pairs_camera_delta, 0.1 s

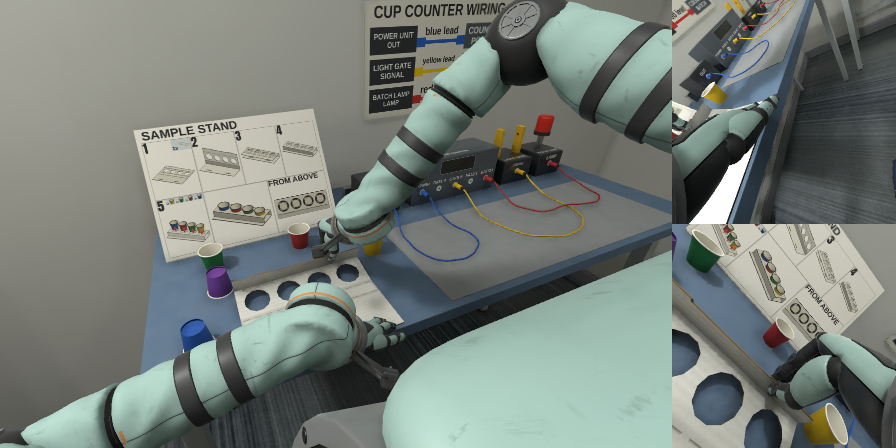R -14 61 676, -4 75 66, -40 -62 68, 0, tips 13 31 103, 18 40 105, 6 41 105. L 55 223 497, 13 89 43, -41 44 -79, 24, tips 46 -87 62, 22 -120 81, 4 -128 86. Base. Camera 444, -4 -86 -51

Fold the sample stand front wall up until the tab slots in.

R: position x=+1 y=-6 z=-7 rotation rx=+1.6 ry=-0.4 rz=+0.6 grip=+1 thumb thumb_x=+4 thumb_y=+27 thumb_z=-15 index index_x=-2 index_y=-20 index_z=-12 middle middle_x=-2 middle_y=-10 middle_z=-6 | L: position x=-2 y=+5 z=+3 rotation rx=-2.0 ry=-0.8 rz=+0.2 grip=-15 thumb thumb_x=+0 thumb_y=+0 thumb_z=+0 index index_x=+0 index_y=+0 index_z=+0 middle middle_x=-7 middle_y=+9 middle_z=+8 | base forward=+0 left=+0 turn_left=+0.0
